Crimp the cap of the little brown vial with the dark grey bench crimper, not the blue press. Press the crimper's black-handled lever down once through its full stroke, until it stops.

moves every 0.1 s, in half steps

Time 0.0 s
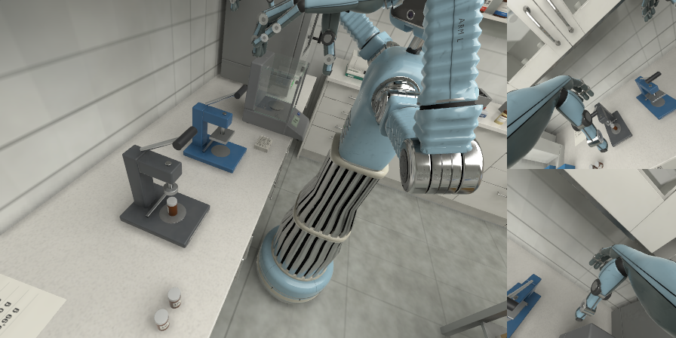C543 R508540476500600500406500533108t516523626i525655627m507655627r489656622l472656603e579523525 L527537369500600500594500467108t516477626i525345627m507345627r489344622l472344603e585553320

hold
Lt507496501i500496499m500499500
Lt536473500i501482492m500487499r500495499l500499499
Lt559442483i502468480m499463490r498480493l496495495
Lt553418457i503462468m498455482r495467484l491490489
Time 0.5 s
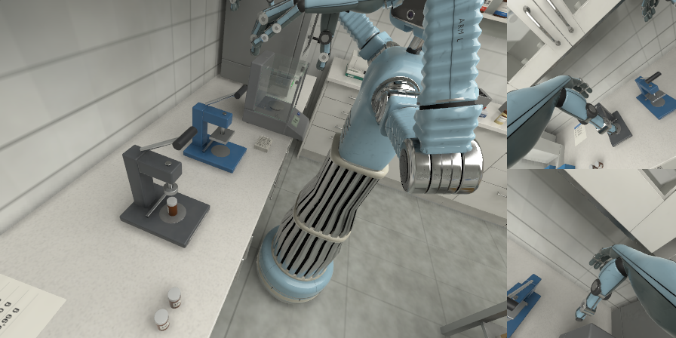C543 R508540476500600500406500533108t516523626i525655627m507655627r489656622l472656603e579523525 L527537369500600500594500467108t554451626i526326619m506328626r488336621l471344603e585553320

Lt514414439i503471469m498456468r493463476l486483479
Lt485439452i502484480m499475476r494472475l487483477
Lt479470476m500491488r497489487l492492488
Lt487491494i500508511m500502501r499496493l497498496
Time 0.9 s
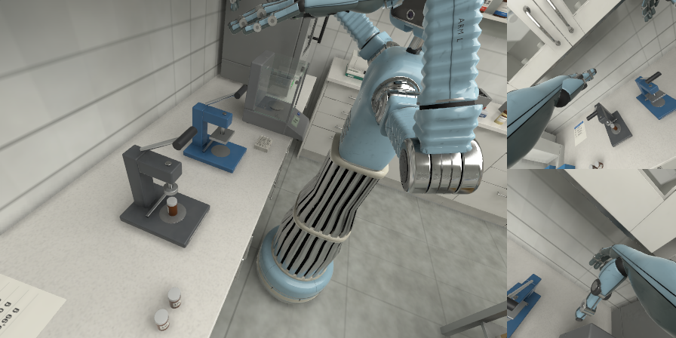C543 R508540476500600500406500533108t516523626i525655627m507655627r489656622l472656603e579523525 L527537369500600500594500467058t567365564i529296588m505285596r481297593l457328583e585553320

Lt496503507i497554540m500537532r500513514l499501501
Lt494513519i494614526m500608536r504572540l504530523
Lt485522527i493623468m501641484r509630512l515585521
R502500500 Lt477522523i494579444m501606440r509623454l521607479
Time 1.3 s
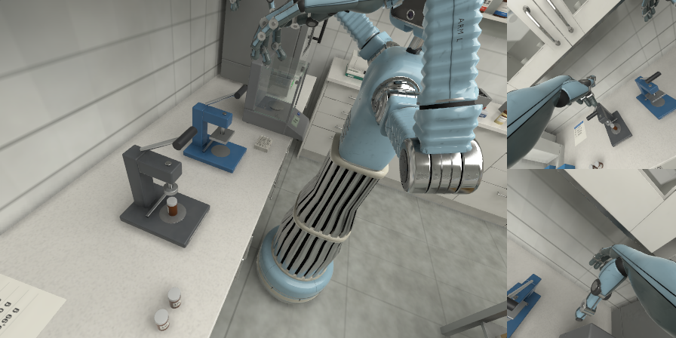C543 R508540476500600500406500533108t516523626i525655627m507655627r489656622l472656603e579523525 L527537369500600500594500467000t557375581i523412614m505396630r485375632l465367612e585553320

Lt481514512i498523458r506567433l514575446
Lt488507503m500506475l509526455
Lt496503501i500501497m500500493
Lt497503501i501500496m500500497l499499495
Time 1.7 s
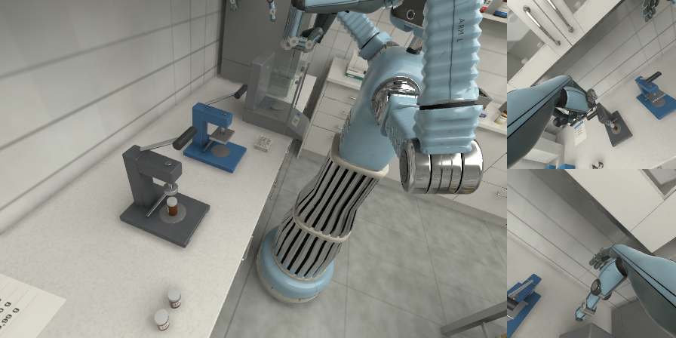C543 R508540476500600500406500533108t516523626i525655627m507655627r489656622l472656603e579523525 L527537369500600500594500467000t540389593i520437575m506438571r491442565l479443562e585553320

L488508499t498502502i501500496r499500498l500499496
L466522496500500502500t497501502l501500497
L442536493502500504500t498501502i501500496r500500498l501500498
L426544490502500504500t498502502
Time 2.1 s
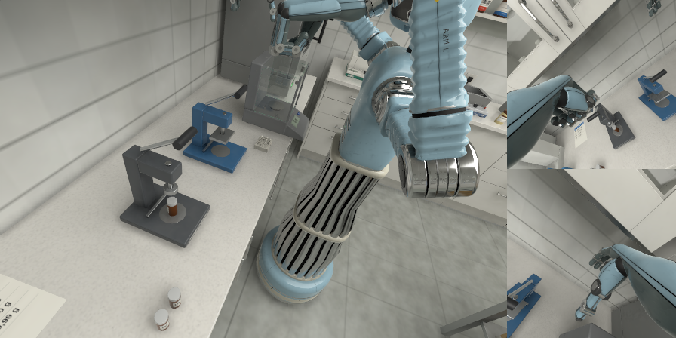C543 R508540476500600500406500533108t516523626i525655627m507655627r489656622l472656603e579523525 L520541368499600500594501467000t540391594i520438575m506438569r490442563l478442558e585555320

L419550487502500506500l501500499
L417556489502500506500t498501501
L417558489502500508500
L417562489502500508500
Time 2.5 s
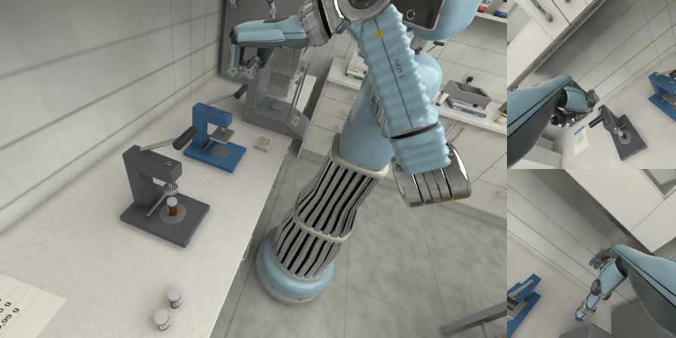C543 R508540476500600500406500533108t516523626i525655627m507655627r489656622l472656603e579523525 L501553365496600501594504467000t540391594i520438574m506438569r491442562l479442557e584558320

L419566489504500508500e500508500
L422568489504500508500
L434564490
R500498500 L446554493502498506500
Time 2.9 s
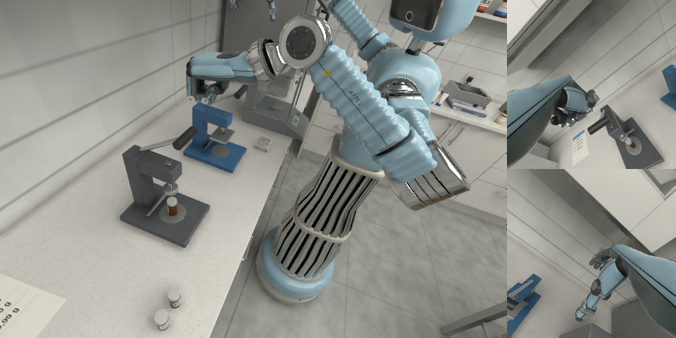C543 R508540476500600500406500533108t516523626i525655627m507655627r489656622l472656603e579523524 L484568363493600503594508467000t540391594i520438574m506438569r491442562l479442557e583558320

L460542496
L474530498
L486518499
hold
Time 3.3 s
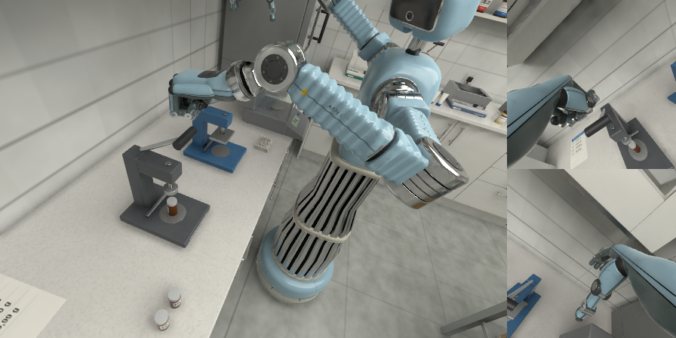C543 R507540476500600500406500533108t516523626i525655627m507655627r489656622l472656603e579523524 L477575362491600503594509467000t540391594i520438574m506438569r491442562l479442557e582558321

hold
hold
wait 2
L500498502
hold
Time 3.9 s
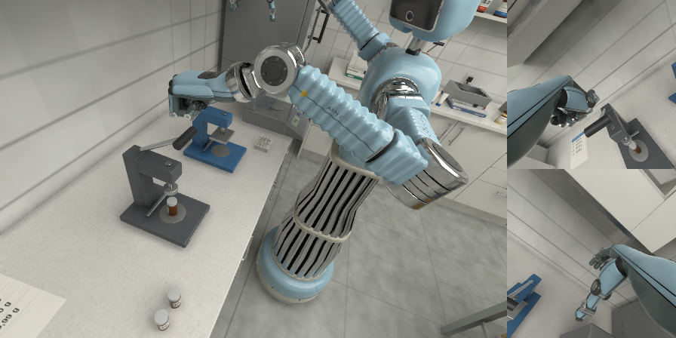C543 R508540476500600500406500533108t516523626i525655627m507655627r489656622l472656603e579523524 L477575362491599504594510468000t540391594i520438574m506438569r491442562l479442557e582558321

hold
L502504502
L504524504
L506548504500502500500
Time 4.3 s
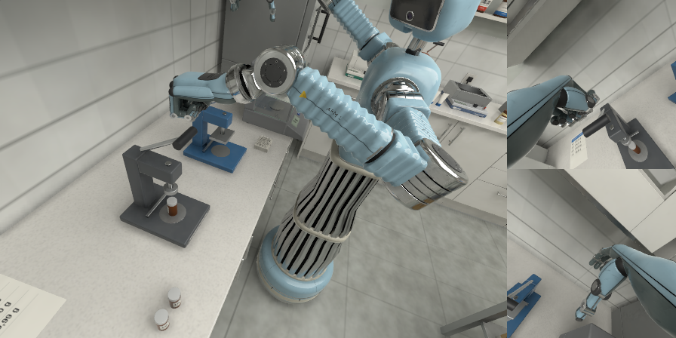C543 R508540476500600500406500533108t516523626i525655627m507655627r489656622l472656603e579523524 L477578363491599503594510467000t540391594i520438574m506438569r491442562l479442557e582559320

L506554502
L508552498
L518554495
L527560492e531540492
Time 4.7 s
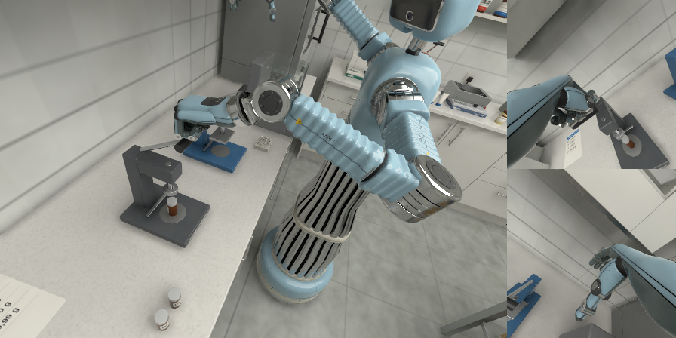C543 R508540476500600500406500533108t516523626i525655627m507655627r489656622l472656603e579523524 L480590362490599504594510467000t540391594i520438574m506438569r491442562l479442557e586567319

L527566492e535538492
L520568493m501500500
L512568495
L506566496
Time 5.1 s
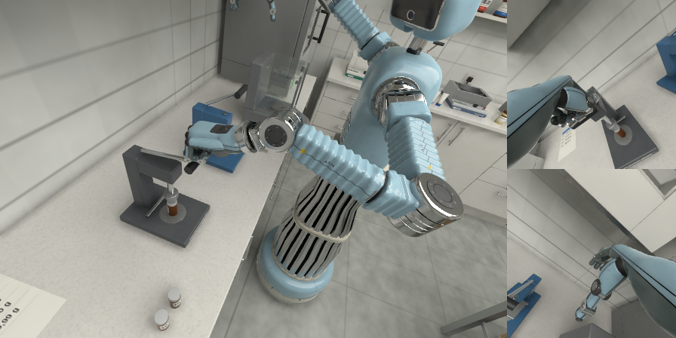C543 R508540476500600500406500533108t516523626i525655627m507655627r489656622l472656603e579523525 L484603361490599504594511467000t540391594i520438574m506438568r491442562l479442557e592575318

L504562498
L500554500
L496546502m500499501
L494540502
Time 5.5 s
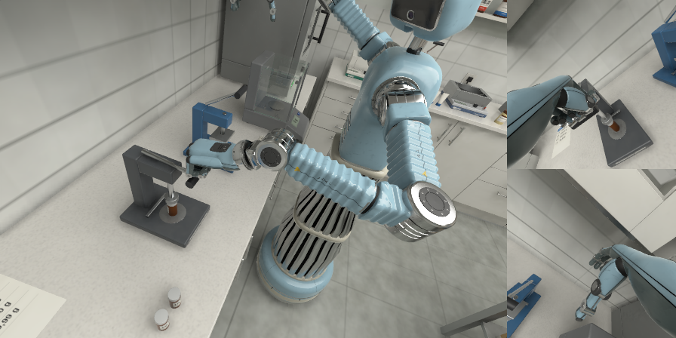C543 R508540476500600500406500533108t516523626i525655627m507655627r489656622l472656603e579523525 L484615361490599504594510467000t540391594i520438574m506438568r491442562l479442557e593580319

L496532502
L496526502
L496520500
L498516500m499500502
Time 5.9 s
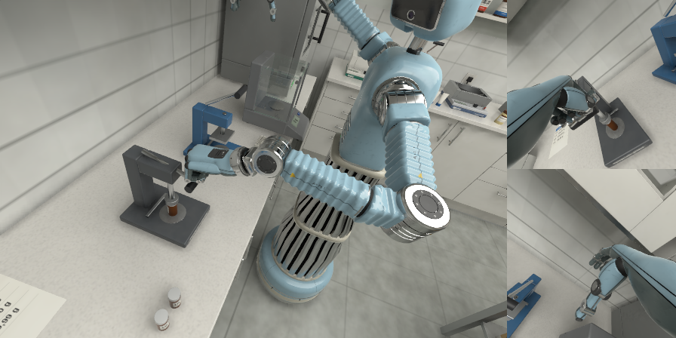C543 R508540476500600500406500533108t516523626i525655627m507655627r489656622l472656603e579523525 L483619361490599504594511467000t540391594i520438574m506437568r491442562l479442557e592582319

L498516500i501499496
Li501499495
Li501499494m500500503
Li502498493
L500512498
L504494498i501499496
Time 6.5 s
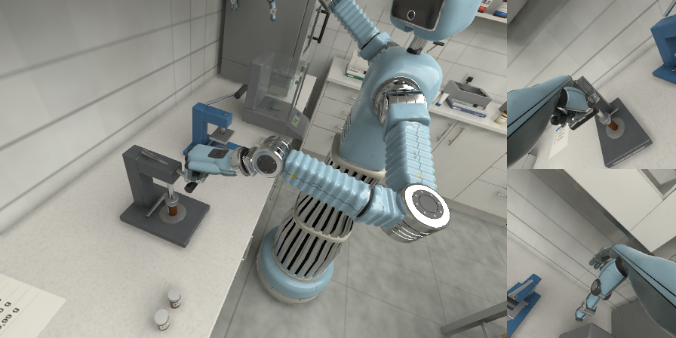C543 R508540476500600500406500533108t516523626i525655627m507655627r489656622l472656603e579523525 L483619361490599503594511467000t540391593i520438574m506438568r491442562l479442557e592582319

L506470496i501500497
L506440498m501500502
L502422500
L494414504
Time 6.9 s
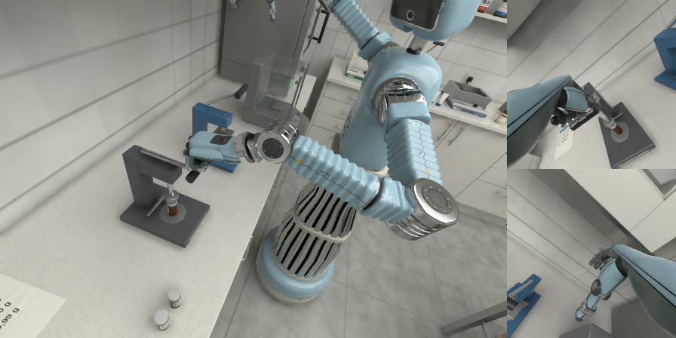C543 R508540476500600500406500533108t516523626i525655627m507655627r489656622l472656603e579523525 L484606361490599504594511467000t540391593i520438574m506437570r491442562l479442557e592577318

R500500502 L482414507e474446500
L471416510
L467418512
L479418509m500500499
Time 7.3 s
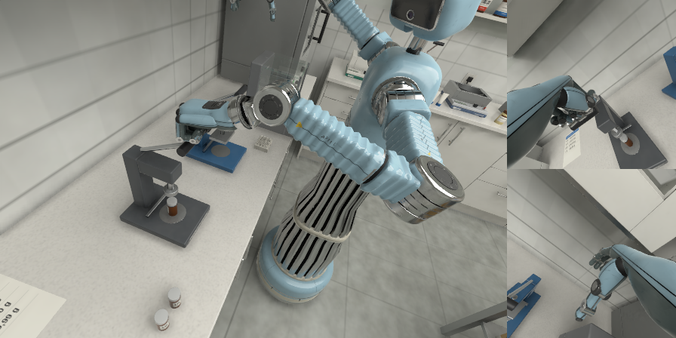C543 R508540476500600500406500533108t516523626i525655627m507655627r489656622l472656603e579523525 L479588363491600504594510467000t540391593i520438574m506438570r491442562l479442557e585564319

L498418502
L527420492
L553426483
R502498498 L572440476
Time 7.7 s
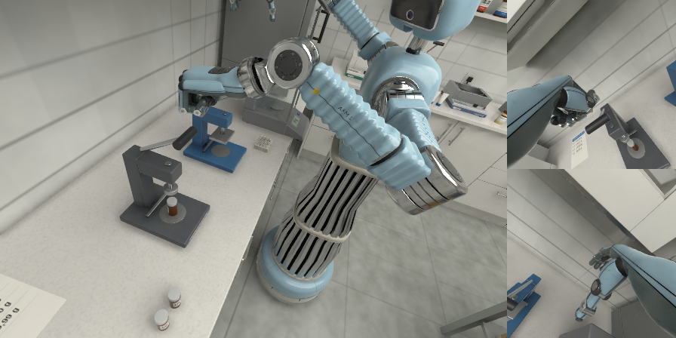C543 R507540476500600500406500533108t516523626i525655627m507655627r489656622l472656603e579523525 L484571361490599504594510467000t540391594i520438574m506437570r491442562l479442557e585562319

L580454473
L580468473
L572478474
L557486479e524518495
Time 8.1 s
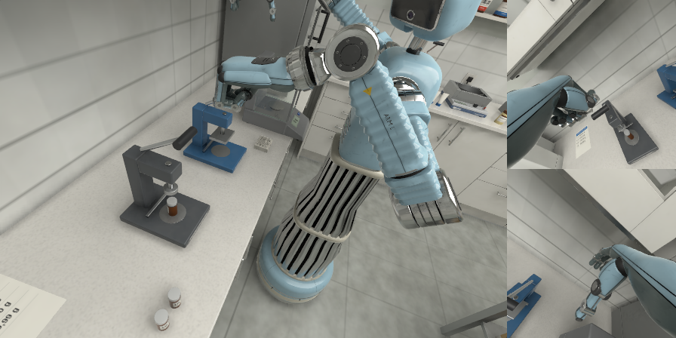C543 R508540476500600500406500533108t516523626i525655627m507655627r489656622l472656603e579523524 L500563355489599504594511467000t540391594i520438574m506437569r491442562l479442557e591571318

L543492487
L524496493
hold
hold
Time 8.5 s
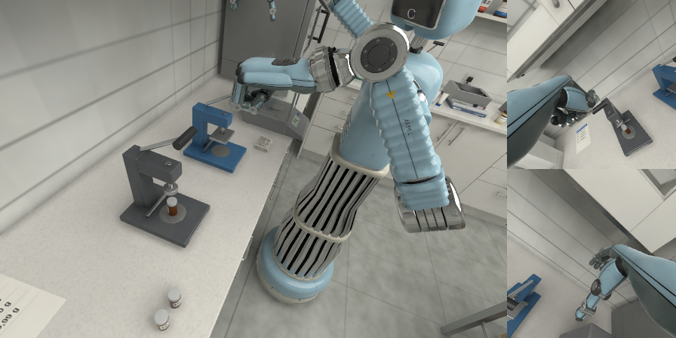C543 R508540476500600500406500533108t516523626i525655627m507655627r489656622l472656603e579522525 L506561353490599504594511467000t540391594i520438574m506437569r491442562l479442557e593573317

hold
R502500500
Lt499506508i501498509m500500505r499500501
Lt493527527i502481539m499491529r499501514l501503507
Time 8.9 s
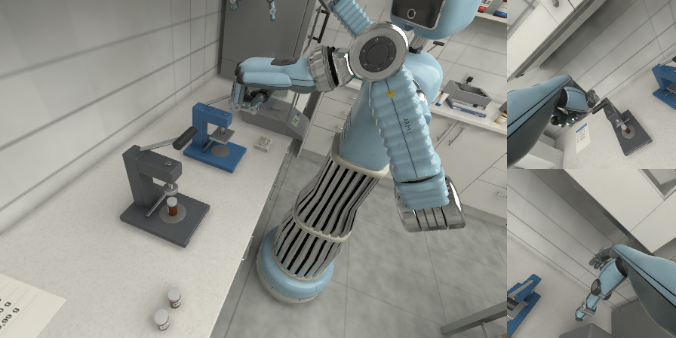C543 R508540476500600500406500533108t516523626i525655627m507655627r489656622l472656603e579522525 L506562353491599504594510467000t541392595i520438576m506438571r491442562l479442557e593572317

Lt489555534i506437555m499456554r498476550l502498534
Lt477575523i506415541m500424550r497431561l498463560
Lt485551510i505428513m501421526r497409541l492414545
Lt488531499i500467497r500432511l492408510
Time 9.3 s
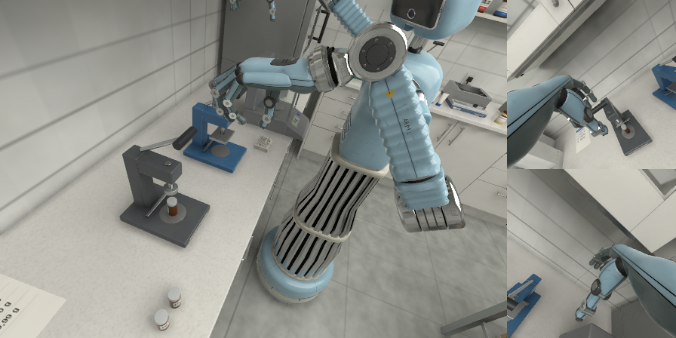C543 R508540476500600500406500533108t516523626i525655627m507655627r489656622l472656603e579522525 L506562353491599504594510467083t521463629i526358631m506368630r488381628l476405620e593572317

Lt495515498i499487497m501479498l496442486
Lt496510498m500492498r501486496l500480488
Ll500493494
Lt499502499
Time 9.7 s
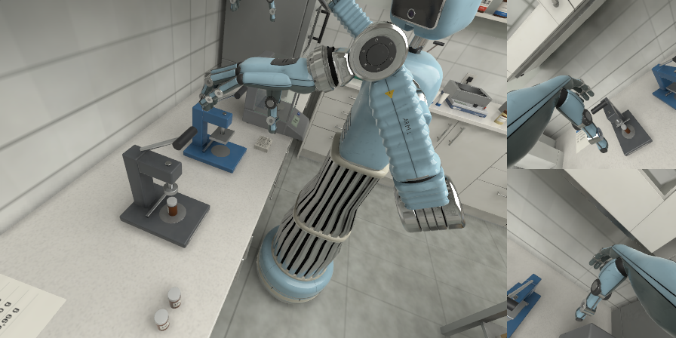C543 R508540476500600500406500533108t516523626i525655627m507655627r489656622l472656603e579522525 L506562353491599504594510467108t516477627i525345628m506346628r489346623l472347605e593572317

hold
Lt500500499l501500500
Lt500499500l500499500
hold
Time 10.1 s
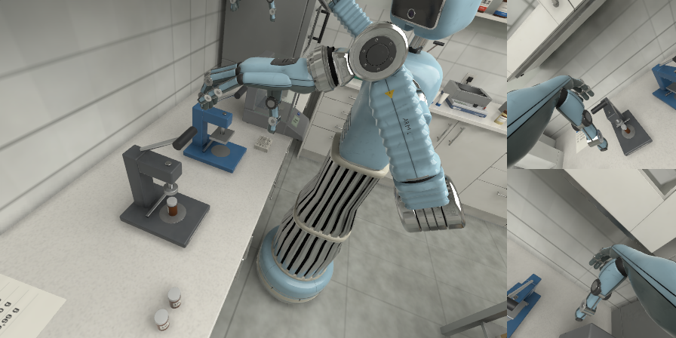C543 R508540476500600500406500533108t516523626i525655627m507655627r489656622l472656603e579522525 L506562353491599504594510467108t516476626i525345628m506345627r488344622l472344603e593572317

hold
Lt500501500
Ll500499499
hold
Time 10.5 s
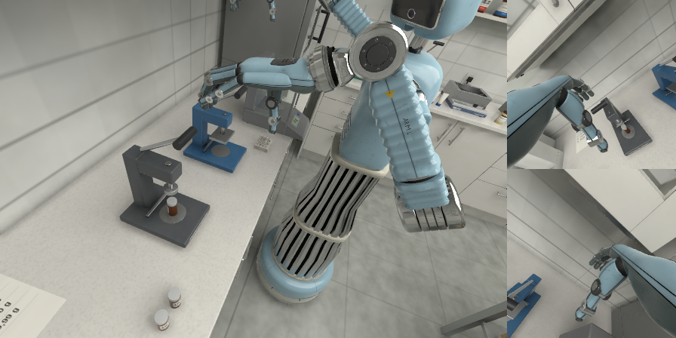C543 R508540476500600500406500533108t516523626i525655627m507655627r489656622l472656603e579522525 L506562353491599504594510467108t516477626i525345628m506345627r488344622l472346604e593572317

hold
hold
hold
hold
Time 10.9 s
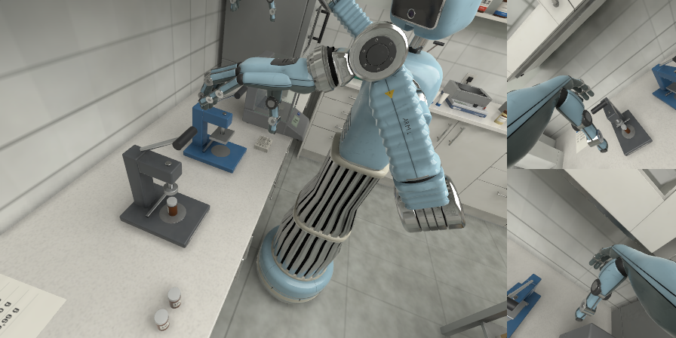C543 R508540476500600500406500533108t516523626i525655627m507655627r489656622l472656603e579522525 L506562353491599504594510467108t516477626i525345628m506345627r488344622l472346605e593572317

done
